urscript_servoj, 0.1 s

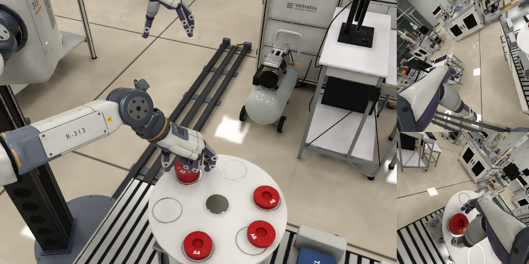R joints 47 88 -54 124 60 -56 44, 473 -380 1130, 0 0 -100, 100 0 0, 76, tips 15 1 124, 24 92 125, 6 92 125, -10 40 65, -22 39 60. L joints 111 13 -88 113 -105 94 -80, 449 -52 1289, 0 0 -100, -100 0 0, 96, tips 15 12 123, 21 -106 124, 4 -106 125, -13 -107 122, -28 -104 102. Torso joints 867. Base. Camera 451 -916 1746, 6 72 -69, 100 -9 0
servoj([0.8188, 1.5388, -0.9485, 2.1629, 1.0427, -0.9728, 0.7762]) # right
rq_move(54) # right
set_thumb([0.015, 0.001, 0.124]) # right
set_index([0.024, 0.092, 0.125]) # right
set_middle([0.006, 0.092, 0.125]) # right
set_ring([-0.010, 0.040, 0.065]) # right
set_little([-0.022, 0.039, 0.060]) # right
servoj([1.9432, 0.2257, -1.5441, 1.9781, -1.8293, 1.6432, -1.4003]) # left
rq_move(0) # left
set_thumb([0.015, 0.012, 0.123]) # left
set_index([0.021, -0.106, 0.124]) # left
set_middle([0.004, -0.106, 0.125]) # left
set_ring([-0.013, -0.107, 0.122]) # left
set_little([-0.028, -0.104, 0.102]) # left
set_torso([0.867])
set_base([0.000, 0.000, 0.0000])

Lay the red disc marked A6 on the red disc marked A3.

servoj([0.8324, 1.5380, -0.9346, 2.1585, 1.0671, -0.9909, 0.7590]) # right
set_middle([0.006, 0.093, 0.125]) # right
set_ring([-0.010, 0.040, 0.066]) # right
set_little([-0.021, 0.039, 0.059]) # right
set_base([0.000, 0.000, -0.0003])
